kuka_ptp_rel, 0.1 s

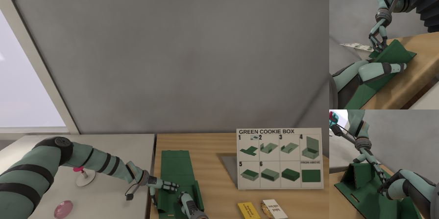R joints 0 12 -38 123 4 -59 48, 386 -16 797, 31 32 -90, 90 22 39, 0, tips 11 43 102, 18 41 105, 3 44 105. L joints 84 47 -118 93 25 21 36, 432 70 756, -1 -28 -96, -11 95 -28, 81, tips 71 -26 85, 22 -120 81, 4 -129 86. Torso joints 231. Base. Camera 160 13 1382, 87 11 -48, 12 -99 -2

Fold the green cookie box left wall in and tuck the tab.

R: PTP_REL {A1 0.18, A2 0.06, A3 -0.47, A4 -0.64, A5 0.85, A6 1.35, A7 1.82}
R: SET_thumb({thumb_x 0.8, thumb_y 1.1, thumb_z 0.1})
R: SET_index({index_x -0.1, index_y -1.5, index_z -0.7})
